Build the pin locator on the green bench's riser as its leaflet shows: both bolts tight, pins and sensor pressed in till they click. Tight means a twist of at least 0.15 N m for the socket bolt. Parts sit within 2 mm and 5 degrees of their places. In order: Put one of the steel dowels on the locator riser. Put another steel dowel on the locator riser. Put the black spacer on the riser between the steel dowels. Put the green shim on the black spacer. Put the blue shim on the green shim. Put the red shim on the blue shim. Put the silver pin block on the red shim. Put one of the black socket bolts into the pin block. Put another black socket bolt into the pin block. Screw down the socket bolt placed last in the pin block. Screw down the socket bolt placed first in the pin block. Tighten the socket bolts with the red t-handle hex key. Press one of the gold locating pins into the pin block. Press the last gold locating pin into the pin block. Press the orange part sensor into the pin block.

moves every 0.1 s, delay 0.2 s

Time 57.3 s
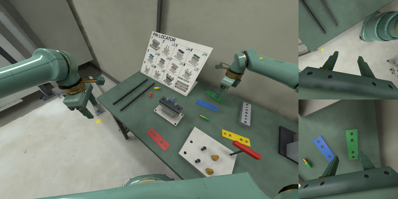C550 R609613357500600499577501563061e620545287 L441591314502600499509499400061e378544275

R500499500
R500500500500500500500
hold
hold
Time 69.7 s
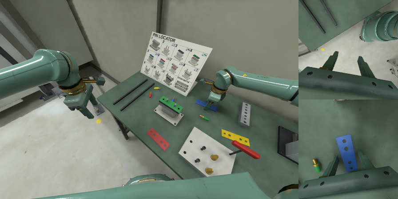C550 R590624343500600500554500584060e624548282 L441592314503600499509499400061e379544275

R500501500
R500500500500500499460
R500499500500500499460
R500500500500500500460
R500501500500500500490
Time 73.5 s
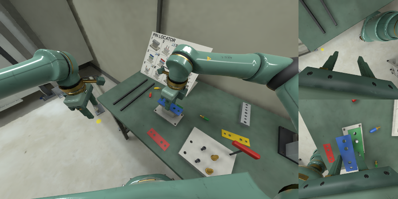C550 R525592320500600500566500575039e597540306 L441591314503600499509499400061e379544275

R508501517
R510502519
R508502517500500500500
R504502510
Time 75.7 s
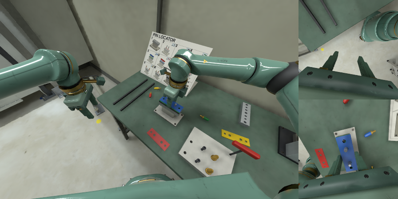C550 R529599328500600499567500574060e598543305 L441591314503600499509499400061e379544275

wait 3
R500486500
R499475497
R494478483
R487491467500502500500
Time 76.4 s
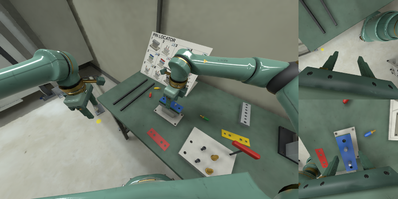C550 R529596328500600500567500574060e598540305 L441591314503600499509499400061e379544275

R481505455500503500500
R478516448500503500500
R478521445500503500500
R479524448500503500500
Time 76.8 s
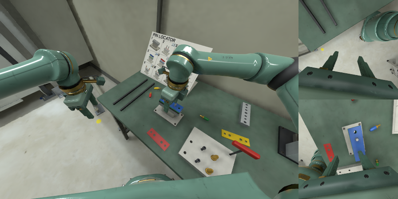C550 R523594313500600500569500572060e594543307 L441591314503600499509499400061e379544275

R484528460
R490533473499501501500
R495531486499501501500
R499525494
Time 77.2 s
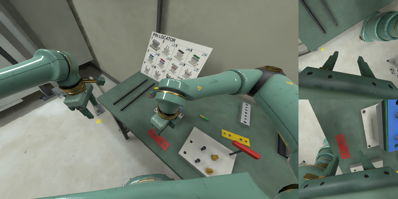C550 R515604295501600500571499570060e586551309 L441591314503600499509499400061e379544275

R500514498
hold
hold
hold
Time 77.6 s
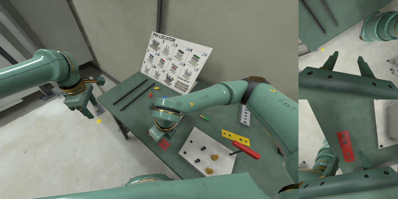C550 R514614291500600500572500569060e585558308 L441591314503600499509499400061e379544275

hold
R496509502
R492518503500500499500
R493521502
R497518501
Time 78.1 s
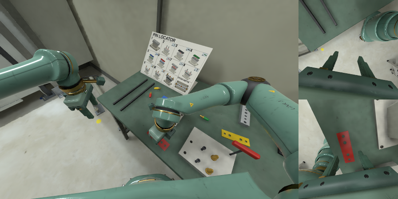C550 R513617292500600499572500569060e583560308 L441591314503600499509499400061e378544275

R499513500
R500508499
hold
R500502500
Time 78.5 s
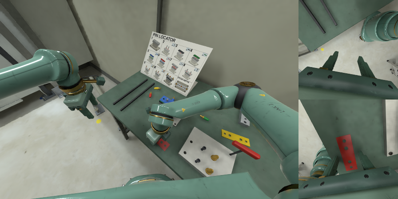C550 R511624293501600499572500569060e582563307 L441591314503600499509499400061e378544275

hold
hold
R500501500
R500500500500500499460
R500500500500500499460
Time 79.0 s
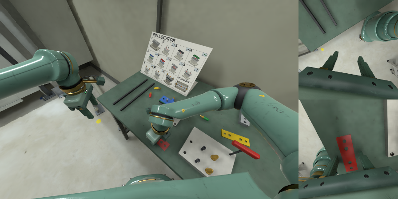C550 R511624293500600499572500569060e582563307 L441592314503600499509499400061e378544275

R501500500501500500460
R501500499501500500490
R501500499500500500490
R500500500500500500490
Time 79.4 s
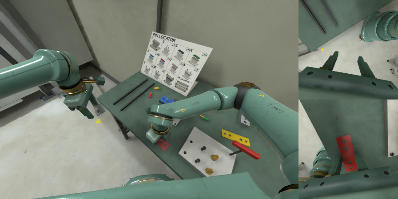C550 R511624293500600500572500570039e582563307 L441591314503600499509499400061e379544275

hold
hold
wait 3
R501488500
R502476503
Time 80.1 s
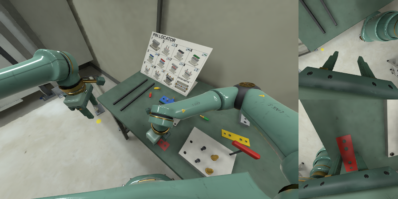C550 R511624293500600500572500570039e582563307 L441591314503600499509499400061e379544275

R506467513500499500500
R512463525500498499500
R517462535500497500500
R520464540500497500500
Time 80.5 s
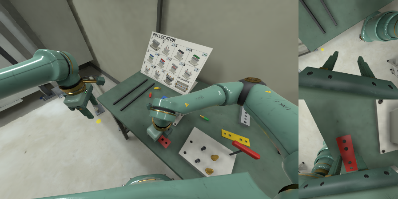C550 R513613297500600500571500570039e586554309 L441591314503600499509499400061e379544275

R520466540500497500500
R517468537500497500500
R513475529
R509484519501499500500
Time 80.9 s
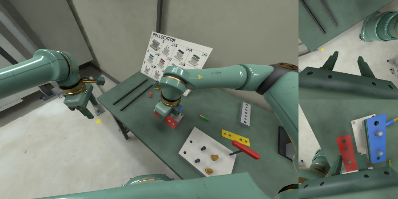C550 R521600311500600500568500573039e593544307 L441591314503600499509499400061e378544275

R505492509
R502497502
hold
hold
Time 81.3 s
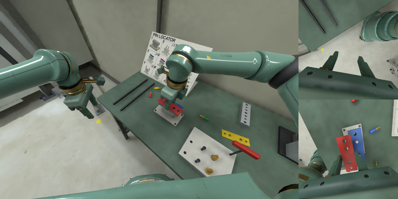C550 R525592320500600500567500575039e597538306 L441591314503600499509499400061e379544275

hold
hold
R499499499
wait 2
R500500500
hold
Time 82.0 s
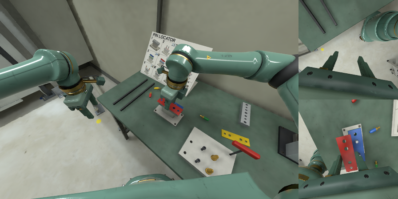C550 R525592320500600501567500575039e596538306 L441591314503600499509499400061e379544275

R501500501
R504501508
R508502515499499500500
R509502518
R508502516
R505504509
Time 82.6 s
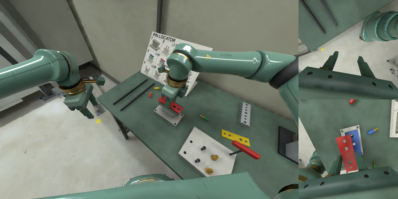C550 R527593325500600499566501575039e597538306 L441591314503600499509499400061e379544275

R502505503
R501505500
R500505499
R500503499
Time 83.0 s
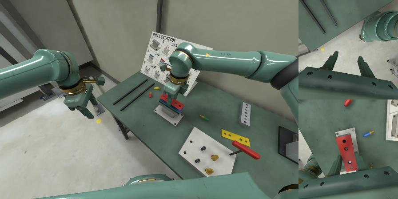C550 R529595328500600500566500575039e598539305 L441591314503600499509499400061e379544275

R500501500
hold
hold
R500502499
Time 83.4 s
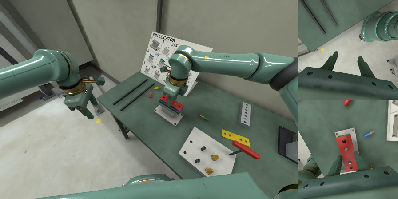C550 R529596328500600500566500575039e598540305 L441591314503600499509499400061e379544275

R500506500
R500506500
R500504500
hold
hold
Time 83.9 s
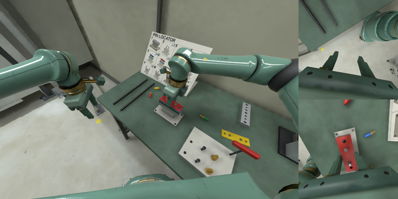C550 R529598328500600500566500575039e598541305 L441591314503600499509499400061e379544275

R500501499500500500521
hold
hold
R500499500
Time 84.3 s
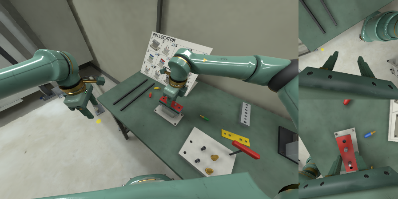C550 R529599328500600500566500575053e598541305 L441591314503600499509499400061e379544275

hold
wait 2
R500486499
R504475499500502500500e504490499
R520478499500508500500
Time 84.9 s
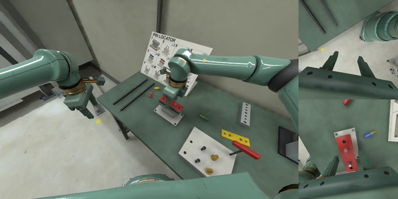C550 R529597328500600500566500575060e598540305 L441591314503600499509499400061e379544275

R538489499500515500500
R553499499500520500500
R561508498500523499500
R563511498500524499500
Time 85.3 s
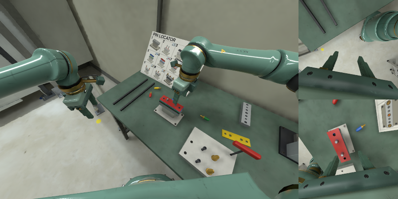C550 R543591328499600500579501561060e610538297 L441591314503600499509499400061e378544275

R563511498500524499500
R563511498500524499500
R563511498500524500500
R563511498500524500500
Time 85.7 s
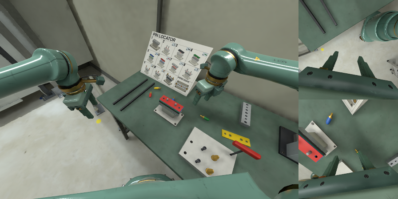C550 R570596327500600500596500529060e626540280 L441591314503600499509499400061e378544275

R563512498500525499500
R562511499500524499500
R563511499500524499500
R563511498500524499500
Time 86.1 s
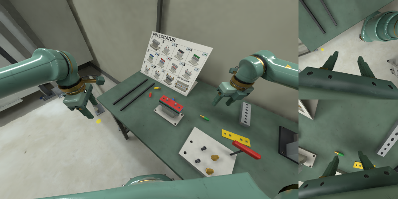C550 R594600326500600500600500497060e633540267 L441591314503600499509499400061e378544275

R563511498500524499500
R561510499500523499500
R557510499500522499500
R544508499501517499500
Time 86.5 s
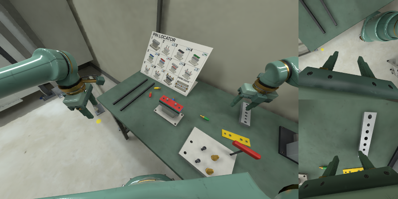C550 R621605325500600500592500462060e636539256 L441591314503600499509499400061e378544275

R530505499501512499500
R515502500500506499500
R504501500
R500500500
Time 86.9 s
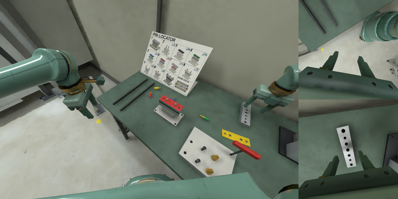C550 R639608325500600500581500441060e637539253 L441591314503600499509499400061e378544275

hold
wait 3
R499499501
hold
hold
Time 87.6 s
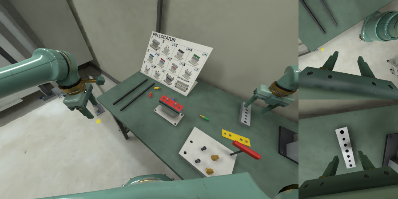C550 R639609325500600500581499441060e637539254 L441591314503600499509499400061e378544275

hold
R499509499
R497518500500500501500
R497521500
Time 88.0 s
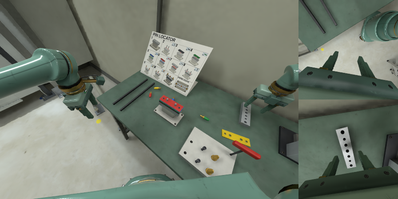C550 R638610325500600500581499441060e637540254 L441591314503600499509499400061e378544275

R499519500
R500518500
R500517499
R500513500
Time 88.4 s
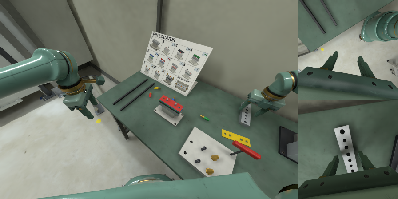C550 R638618325499600499581500441060e636541256 L441591314503600499509499400061e378544275

R500508500
R500504499
R500501499
hold
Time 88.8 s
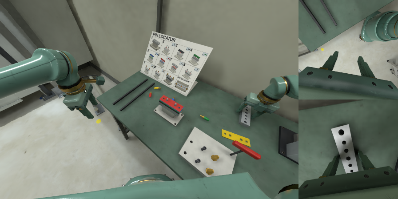C550 R638623325499600499581500441060e636543257 L441591314503600499509499400061e378544275

hold
R500499500500500500460
R500499500500500500460
R500499500500500500460
R500499499500500500490
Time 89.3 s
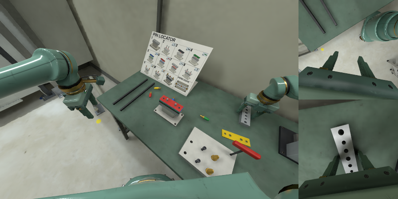C550 R638623325499600500581500441043e636543257 L441591314503600499509499400061e378544275

R500499499500500500490
R500499499500500500490
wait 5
R499488500
R495476500500498500500
R479471498501492500500
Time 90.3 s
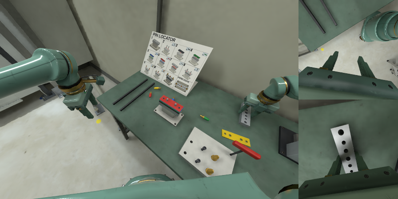C550 R638623325499600499581500441040e636542257 L441591314503600499509499400061e378544275

R461473496500486500500
R449477495500481500500
R443481496500478500500
R441483495500477501500
